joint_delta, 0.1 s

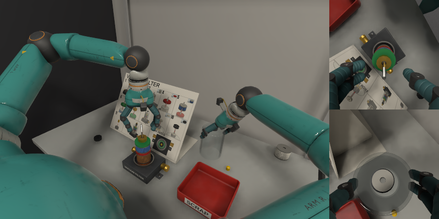R joints 102 70 -72 96 99 -60 86, 598 -149 130, 30 40 -86, 80 -60 0, 82, tips 0 -52 145, 12 48 147, -12 48 146. L joints 135 56 -89 109 -62 84 -149, 412 64 198, -1 0 -100, -68 74 1, 63, tips 0 41 145, 12 -39 146, -12 -40 146. Torso joints 427. Base. Camera 0 -261 563, 76 43 -50, 49 -87 0

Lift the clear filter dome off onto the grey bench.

R493500478509488530509485t500518499i500486499m500487499 L501500500500500500500501t500500500i500500500m500500500 B500500500
